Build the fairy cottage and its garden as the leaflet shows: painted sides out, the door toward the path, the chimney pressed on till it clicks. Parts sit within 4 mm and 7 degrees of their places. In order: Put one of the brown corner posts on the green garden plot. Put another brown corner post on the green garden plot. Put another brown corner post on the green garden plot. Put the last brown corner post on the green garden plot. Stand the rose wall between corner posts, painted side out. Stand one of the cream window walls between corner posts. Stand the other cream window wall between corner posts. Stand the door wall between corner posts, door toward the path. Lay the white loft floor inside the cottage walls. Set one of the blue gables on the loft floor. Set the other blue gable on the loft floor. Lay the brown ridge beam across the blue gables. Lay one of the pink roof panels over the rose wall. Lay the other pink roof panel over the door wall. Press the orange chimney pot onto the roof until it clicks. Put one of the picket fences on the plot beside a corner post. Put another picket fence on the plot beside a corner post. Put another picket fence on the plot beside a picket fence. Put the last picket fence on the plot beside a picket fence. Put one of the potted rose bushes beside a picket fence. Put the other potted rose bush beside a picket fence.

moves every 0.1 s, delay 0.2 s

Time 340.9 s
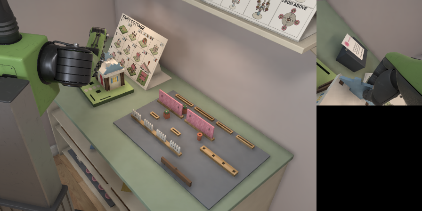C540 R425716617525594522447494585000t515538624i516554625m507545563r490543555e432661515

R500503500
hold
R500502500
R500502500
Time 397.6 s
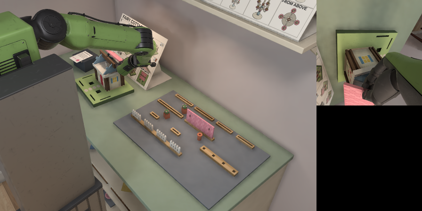C540 R455715594467519593440572464001t515537624i523552626m507554625r490543556e483636505

hold
R500501499500501500500
R499502499499502501500
R499502499499502501500
R499501499499502501500
hold
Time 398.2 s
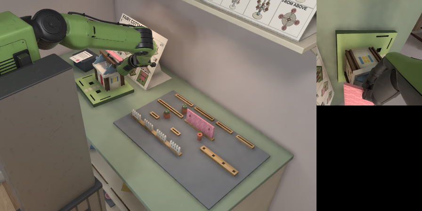C540 R455715593469519593439571465001t515537624i523552626m507554625r490543556e483636505

hold
hold
R500500499
R500501499500501500500
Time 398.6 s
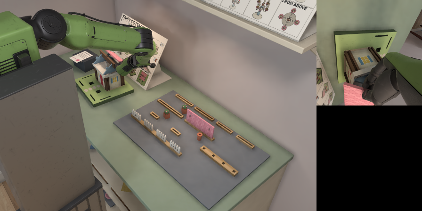C540 R455716593470520593438570465001t515537624i523552626m507554625r490543556e483636505

R499502499
R498502499
R497502498500501500500
R497502498
R498502498
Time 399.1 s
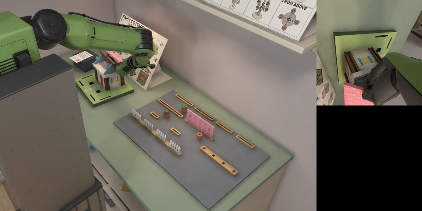C540 R454716593471520593438570465001t515537624i523552626m507554625r490543556e483636505

R498502498
R497502498501501500500
R497502498
R498502499
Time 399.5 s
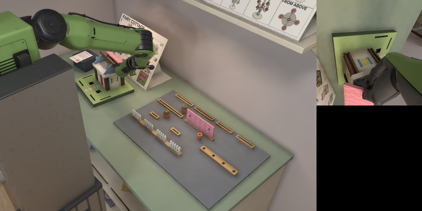C540 R453717592472520594438570466001t515537624i523552626m507554625r490543556e483637504

hold
hold
R500499500
hold
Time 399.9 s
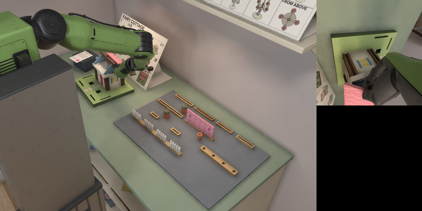C540 R453718592472520594437570467001t515537624i523552626m507554625r490543556e483638503

R501498500
R503496501
R504495502500499500500t504519493i498489495
R504495503
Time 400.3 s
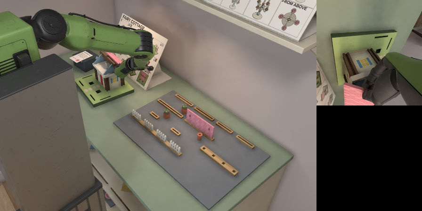C540 R453718592472520594437570466001t515537624i523552626m507554625r490543556e483638504

R503497503
R501498501499499500500
hold
hold
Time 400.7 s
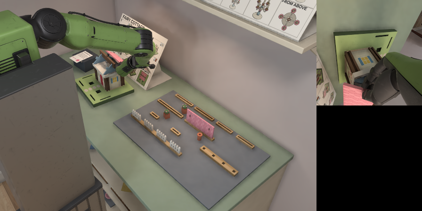C540 R455716593471520594438570466001t515536624i524551625m507554625r490543556e483636504

hold
R500500500
R500500500501500501500
R500500500501500502500
R499500500501500503500
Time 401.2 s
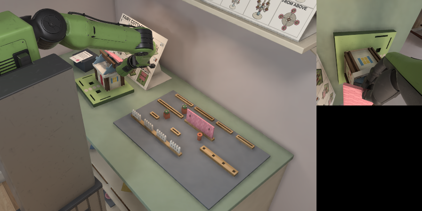C540 R455716593471521593438570465001t515536624i524551625m507554625r490543556e483636505

R499500501502500503500
R499499501502500503500
hold
hold
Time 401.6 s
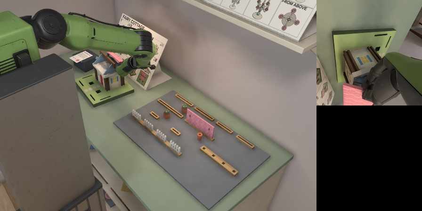C540 R454716593470518594435568466001t515536624i524551625m507554625r490543556e483638504

hold
hold
hold
hold
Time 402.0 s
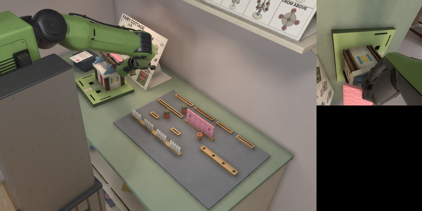C540 R454716593470517594434568467001t515536624i524551625m507554625r490543556e483639504

hold
R500500499500499501500
R501500498
R501501498
R498501498
R497502498500501499500
R497503498
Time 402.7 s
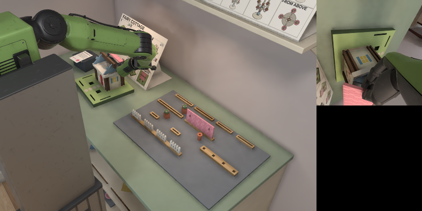C540 R455716593469517593434567466001t515536624i524551625m507554625r490543556e483639504

R497503497
R497503497501501500500
R497502498
R498501499t505519493i496489495
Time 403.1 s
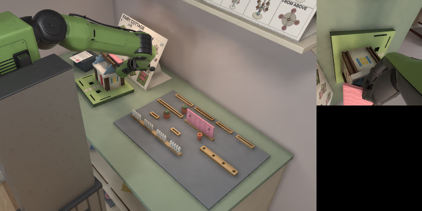C540 R453717592469517594435568466001t515536624i524551625m507554625r490543556e483640503

hold
hold
hold
hold
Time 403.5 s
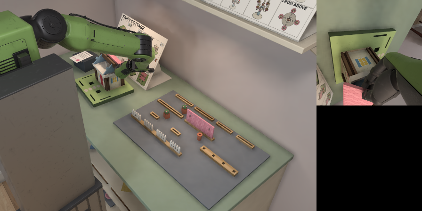C540 R453718592470517594434568467001t516536624i524551625m507554625r490543556e483640502

R499500501500501500500
R498501501
R497502500
R497502499500501499500
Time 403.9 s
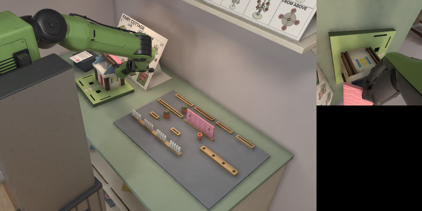C540 R453718592471517594434568468001t516536624i523551625m507554625r490543556e483640502

R498503498
R497503497
hold
hold
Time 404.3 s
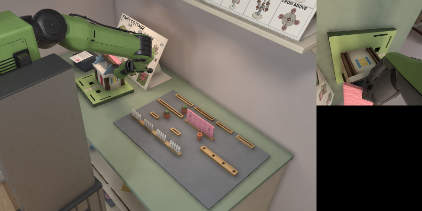C540 R452719592472517595434569469001t516536624i523551625m507554625r490543556e482641502

hold
Rt502510497i499494498m499497498
Rt501500500i500499500m500499500
Rt500499500i500501500m500501500
Rt500498500i500503500m500503500
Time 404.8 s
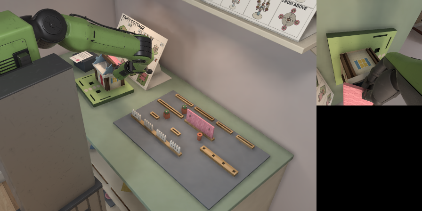C540 R451719591473517595434569469002t515536625i524551625m507554625r490543556e482641502

R500501500t500497500i500505500m500504500
Rt500493500i500512500m500508500r500499502
Rt500495500i500509500r500499505
Rt500499500r500498506
